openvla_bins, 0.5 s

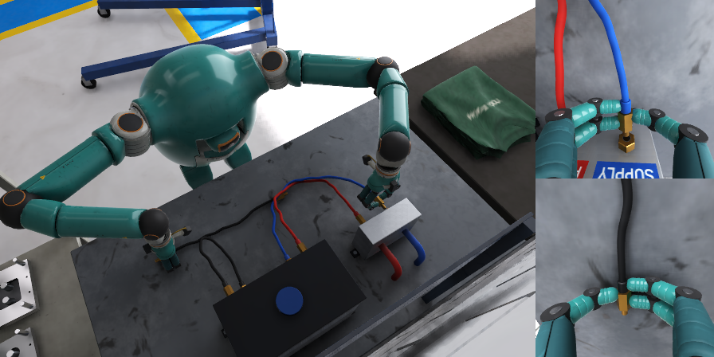R -291 226 1045, -10 50 86, 53 76 -39, 10, tips 0 -16 129, 12 10 130, -12 12 129. L 314 66 1036, 6 60 79, 89 -39 22, 10, tips 0 15 129, 12 -11 130, -12 -12 130. Base. Camera 998, -5 -52 -86

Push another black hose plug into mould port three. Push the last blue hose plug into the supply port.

128 128 128 128 128 128 0 128 128 128 128 127 127 128 128 128 132 135 123 128 128 128 0 128 128 128 128 128 128 128 128 128 128 128 128
